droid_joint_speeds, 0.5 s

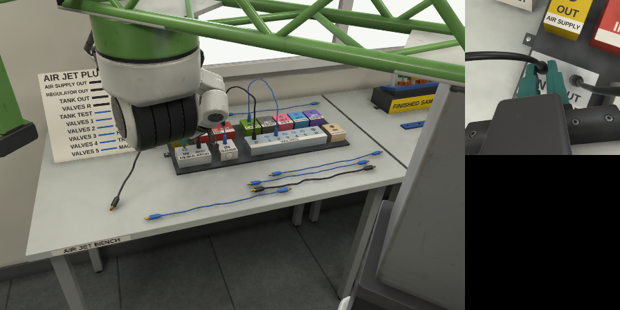R joints 31 91 123 94 -52 -76 -126, 604 -452 87, 60 -15 -79, -25 -97 0, 15. Torso joints 488. Base. Camera -5 390 755, 37 -73 -57, -88 -47 2

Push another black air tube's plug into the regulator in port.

[0.01, -0.03, 0.00, -0.03, 0.02, 0.01, 0.01, 1.00, 0.000, 0.000, 0.000, 0.000]
